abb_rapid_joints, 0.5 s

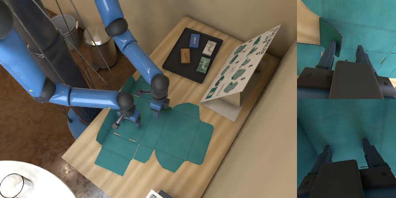R joints -24 -9 90 0 -82 -69, 344 -100 815, 0 0 -100, 100 5 0, 75. L joints -29 12 75 5 -84 31, 452 -9 858, 0 -10 -100, 5 -99 10, 50. Torso joints 819. Base. Camera 667 -453 1912, -24 41 -88, 90 44 -4
T_ROB_R: MoveAbsJ [-23.6,-8.6,90.5,-0.1,-82.1,-69.3], vmax, fine, tool0;
T_ROB_R: g_MoveTo 74.6;
T_ROB_L: MoveAbsJ [-28.5,11.8,74.8,4.9,-83.8,31.0], vmax, fine, tool0;
T_ROB_L: g_MoveTo 50.0;
Set_torso [819.1];
Set_base [0.0,0.0,0.0];

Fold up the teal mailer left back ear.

T_ROB_R: MoveAbsJ [-23.4,-7.9,87.7,0.3,-80.5,-69.5], vmax, fine, tool0;
T_ROB_R: g_MoveTo 75.2;
T_ROB_L: MoveAbsJ [-28.9,13.0,71.1,5.1,-81.5,31.2], vmax, fine, tool0;
Set_torso [818.0];
Set_base [0.2,0.1,0.0];
